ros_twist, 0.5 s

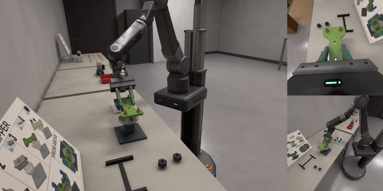R 612 93 1010, 36 62 -69, 87 -50 0, 43. Base. Camera 1111 656 1323, -69 -64 -35, -67 74 -5

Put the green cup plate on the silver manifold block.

twist: {linear: {x: 0.000, y: 0.001, z: -0.024}, angular: {x: 0.00, y: 0.00, z: 0.00}}
gripper: {position: 0.025}
cmd_vel: {linear: {x: 0.000, y: 0.000}, angular: {z: 0.000}}
